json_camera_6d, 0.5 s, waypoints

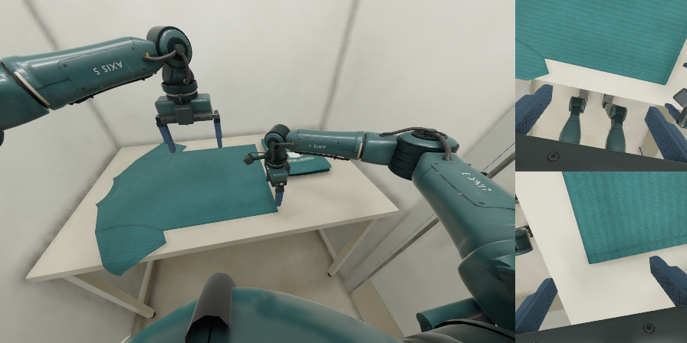R 55 66 610, 0 76 65, -19 -64 75, 110. L -162 -70 452, 0 76 65, 98 -12 14, 110. Base. Head -11 41. Camera 548, 0 -76 -65
{"right": {"position": [0.055, 0.066, 0.610], "rotation": [-0.982, 0.119, -0.147, -0.189, -0.639, 0.746], "gripper": 0.110}, "left": {"position": [-0.162, -0.070, 0.452], "rotation": [-0.190, -0.642, 0.742, 0.982, -0.125, 0.144], "gripper": 0.110}, "base": [0.000, 0.000, 0.000], "head": [-0.192, 0.713]}

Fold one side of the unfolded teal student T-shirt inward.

{"right": {"position": [0.055, 0.067, 0.612], "rotation": [-0.982, 0.122, -0.147, -0.190, -0.639, 0.745], "gripper": 0.065}, "left": {"position": [-0.170, -0.060, 0.455], "rotation": [-0.241, -0.635, 0.734, 0.970, -0.158, 0.182], "gripper": 0.064}, "base": [0.000, 0.000, 0.000], "head": [-0.192, 0.713]}
